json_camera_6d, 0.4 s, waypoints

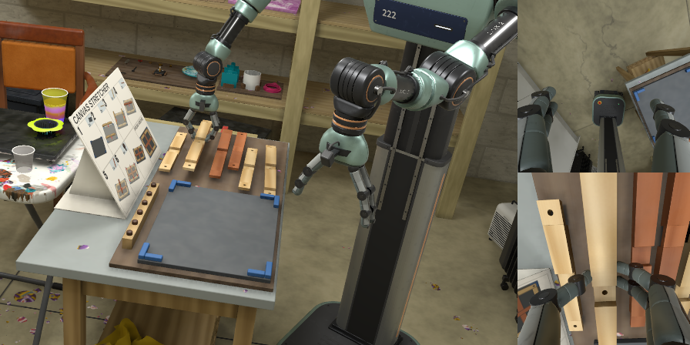R -184 -117 1991, -13 88 45, 99 15 -1, 27, tips 0 -22 144, 12 22 146, -12 22 146. L 137 56 1156, -13 88 45, -82 -35 45, 126, tips 0 75 145, 12 -74 147, -12 -74 147. Base. Camera 891, 13 -88 -45
{"right": {"position": [-0.184, -0.117, 1.991], "rotation": [0.080, -0.445, 0.892, 0.988, 0.152, -0.013], "gripper": 0.027, "thumb": [0.000, -0.022, 0.144], "index": [0.012, 0.022, 0.146], "middle": [-0.012, 0.022, 0.146]}, "left": {"position": [0.137, 0.056, 1.156], "rotation": [-0.558, 0.313, -0.769, -0.821, -0.347, 0.454], "gripper": 0.126, "thumb": [0.000, 0.075, 0.145], "index": [0.012, -0.074, 0.147], "middle": [-0.012, -0.074, 0.147]}, "base": [0.000, 0.000, 0.000]}

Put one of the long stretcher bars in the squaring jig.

{"right": {"position": [-0.114, -0.056, 1.868], "rotation": [0.077, -0.436, 0.897, 0.989, 0.145, -0.014], "gripper": 0.013, "thumb": [0.000, 0.008, 0.130], "index": [0.012, -0.003, 0.136], "middle": [-0.012, -0.003, 0.136]}, "left": {"position": [0.136, 0.056, 1.156], "rotation": [-0.557, 0.312, -0.769, -0.821, -0.348, 0.453], "gripper": 0.126, "thumb": [0.000, 0.075, 0.145], "index": [0.012, -0.074, 0.147], "middle": [-0.012, -0.074, 0.147]}, "base": [0.000, 0.000, 0.000]}
